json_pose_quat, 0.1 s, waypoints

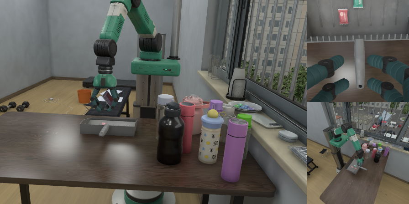R 585 -167 934, 8 0 -100, 0 100 0, 30, tips 18 -25 146, 18 20 145, -18 20 145, -18 -21 145. Camera 1583 42 1267, -96 -1 -28, -2 100 5
{"arm": {"position": [0.585, -0.167, 0.934], "rotation": [0.039, 0.000, 0.999, 0.002], "gripper": 0.030, "thumb": [0.018, -0.025, 0.146], "index": [0.018, 0.020, 0.145], "middle": [-0.018, 0.020, 0.145], "ring": [-0.018, -0.021, 0.145]}}

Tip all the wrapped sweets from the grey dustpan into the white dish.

{"arm": {"position": [0.596, -0.164, 0.885], "rotation": [0.042, -0.001, 0.999, 0.002], "gripper": 0.037, "thumb": [0.018, -0.027, 0.147], "index": [0.018, 0.027, 0.147], "middle": [-0.018, 0.027, 0.147], "ring": [-0.018, -0.027, 0.147]}}
